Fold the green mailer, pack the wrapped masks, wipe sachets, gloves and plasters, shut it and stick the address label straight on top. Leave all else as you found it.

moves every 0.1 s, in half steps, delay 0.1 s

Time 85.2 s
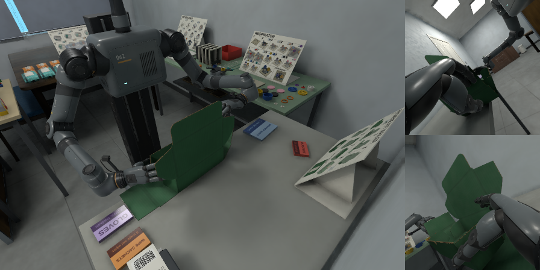C538 R454645394569517570570457442096t521480619i531624614m506629619r479634608e343630431 L514640454451574455554567551043t517483623i526424625m506423625r485423621e493630548

Rt506502501
Rt504501500
Rt502500500r500499501
Rt502502501
hold
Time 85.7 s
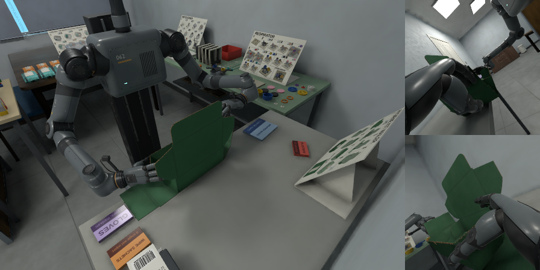C538 R454645394569517570570457442096t528479619i531624614m506629619r479634607e343630431 L514640454451574455554567551043t517483623i526424625m506423625r485423621e493630548

hold
Rt495511504
Rt494506502
Rt496503501
Rt500498499
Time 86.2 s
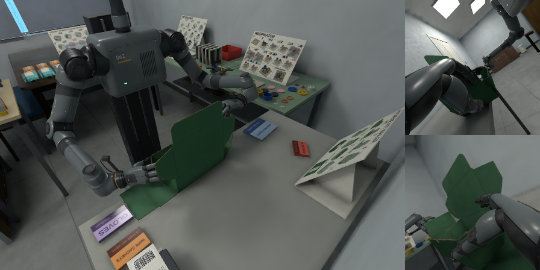C538 R454645394569517571570457442096t525485621i531624614m506629619r479635607e343630431 L514640454451574455554567551043t517483623i526424625m506423625r485423621e493630548

Rt502499500r500499501
Rt498503501r500498501
Rt497503501r500499501
hold
Rt499502501
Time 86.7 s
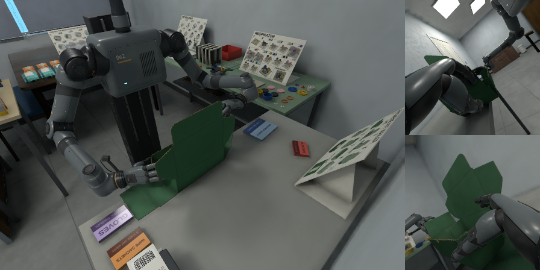C538 R454645394569517570570457442096t524485621i531624614m506629619r479635607e343630431 L514640454451574455554567551043t517483623i526424625m506423625r485423621e493630548

hold
Rt500501500
hold
hold
R501506496510500507500
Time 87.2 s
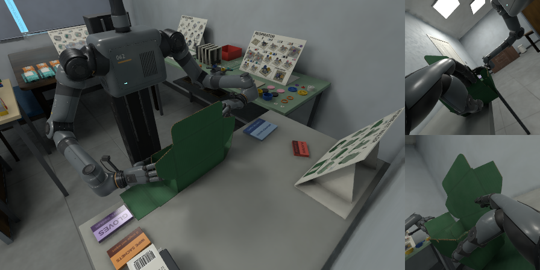C538 R454645394569517570570457442096t524485621i531624614m506629619r479636606e343630431 L514640454451574455554567551043t517483623i526424625m506423625r485423621e493630548

R501502496514500512500
R501502496515500513500t501502501
R500502497514500512500r500499501
hold
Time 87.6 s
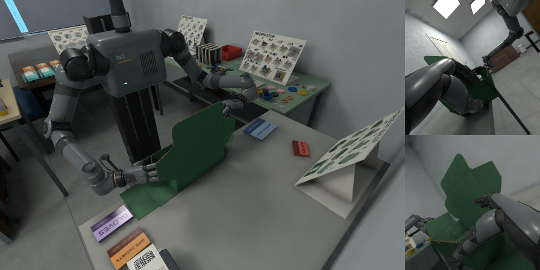C538 R454644394568517571571462441096t523485621i531624614m506629619r479636606e341629430 L514640454451574455554567551043t517483623i526424625m506423625r485423621e493630548

hold
hold
Rt507497498r500499500
Rr500499500
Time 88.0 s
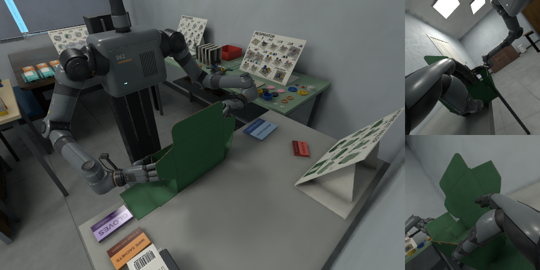C538 R454643394568517572572465440096t524486621i531624614m506629619r479636606e341628429 L514640454451574455554567551043t517483623i526424625m506423625r485423621e493630548

Rt507497498r500501500
Rt502499500
Rt498500500
Rt497501501
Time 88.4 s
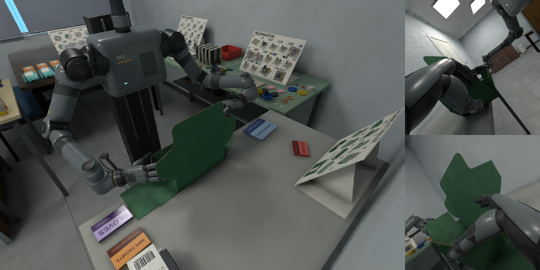C538 R454643394568517572572465440096t532482619i531624614m506629619r479638604e341628429 L514640454451574455554567551043t517483623i526424625m506423625r485423621e493630548

hold
Rt498500500
Rt498502501
Rt499505502
Rt499504501
Rt500506502
hold
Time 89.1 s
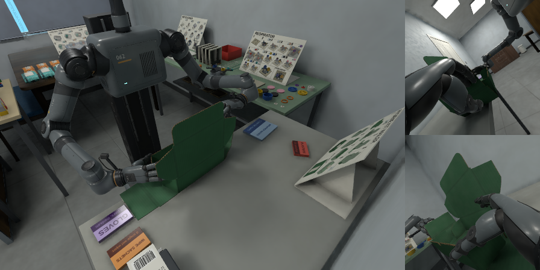C538 R454643394568517572572465440096t528485621i531624614m506629619r479638604e341628429 L514640454451574455554567551043t517483623i526424625m506423625r485423621e493630548

Rt500503501
Rt499499500
Rt495493498
Rt493499500
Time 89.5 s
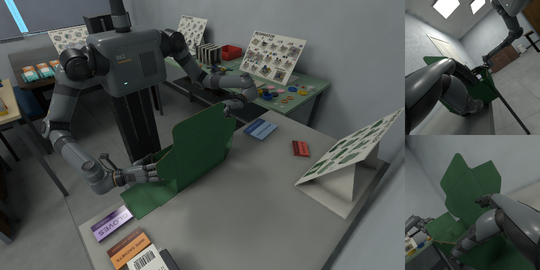C538 R454643394568517572572465440096t528487621i531624614m506629619r479638604e341628429 L514640454451574455554567551043t517483623i526424625m506423625r485423621e493630548

Rt494500500r500499501
Rt497503501
Rt499515504
Rt500516505
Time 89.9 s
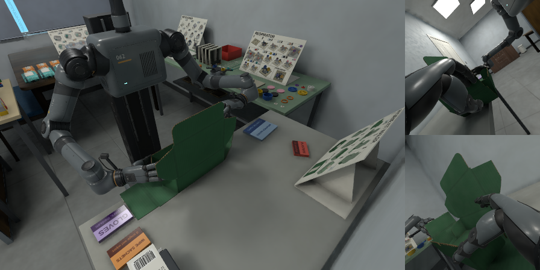C538 R454643394568517572572465440096t521484621i531624614m506629619r479638604e341628429 L514640454451574455554567551043t517483623i526424625m506423625r485423621e493630548

R501508498507500505500t501512504
Rt501502501
Rt500497499r499499501
Rt500497499r499500500
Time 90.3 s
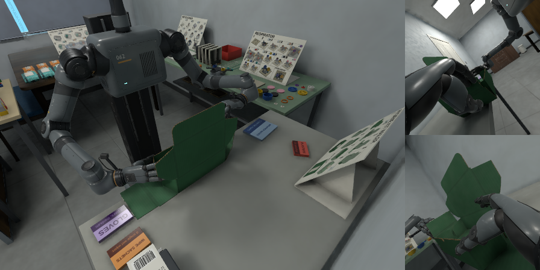C538 R454643394567516572572465440096t521496625i531624614m506629619r479638604e341628429 L514640454451574455554567551043t517483623i526424625m506423625r485423621e493630548

Rt499508502r500499501
Rt498511502r500499501
Rt497511502
Rt498505501
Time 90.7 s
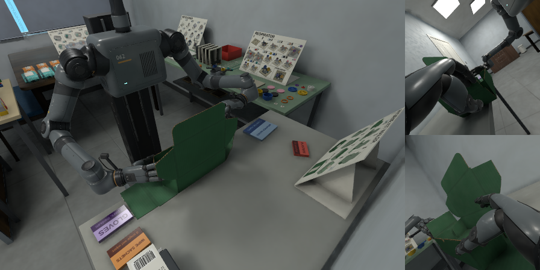C538 R454643394568516572572465440096t520498625i531624614m506629619r479639604e341628429 L514640454451574455554567551043t517483623i526424625m506423625r485423621e493630548

Rt500501500
Rt501499500r499500500 L499500494
Rr499500500 L489494475499504502500
Rt499502500r499500500 L476490454499508502500
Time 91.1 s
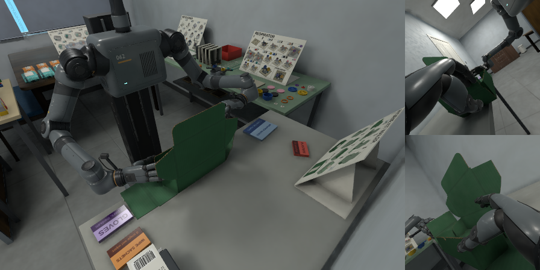C538 R454643394567516572572465440096t519501626i531624614m506629619r479639603e341628429 L514640454451574455554567551043t517483623i526424625m506423625r485423621e493630548

R501510496 L469492451501506498500
L466496459502502497500
L464502465506500495500
L465508466509500491500
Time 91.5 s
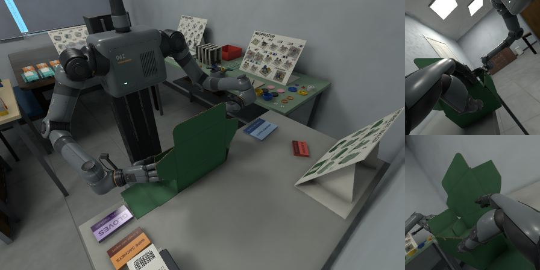C538 R454643394567516572572465440096t519501625i531624614m506629619r479640602e341628429 L507639445449575457556567549043t517483623i526424625m506423625r485423621e494631543

L465512466511500488500i500499500
L469514471512500486500
L481510482507500490500
Rt499503500
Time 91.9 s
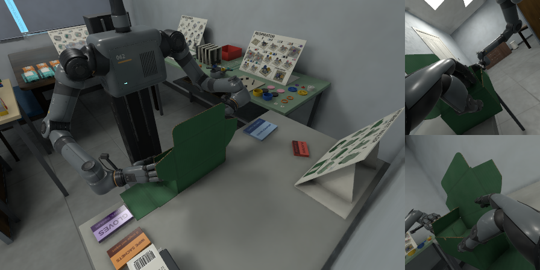C538 R454643393568516572572465440096t519502625i531624614m506629619r479641601e341628429 L501640439454580462560559553042t517483623i526425624m506424624r485423621e495632541

Rt498506501 L498504496501498498500i500498501
Rt498507501 Lm500498501
hold
Li500498500
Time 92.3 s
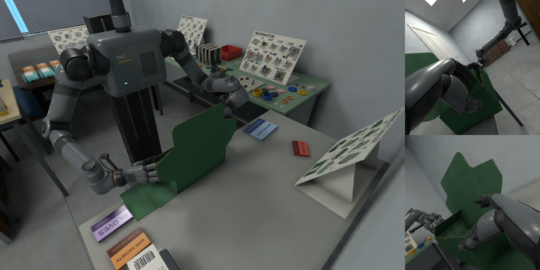C538 R454643394568516572572465440096t517504626i531624614m506629619r478641601e341628429 L499641438457583463562556555042t517483624i526425625m506424624r485423621e495632541

Li500498500
hold
Rt497492498 Li500498500
Rt497494499 Lm500498501
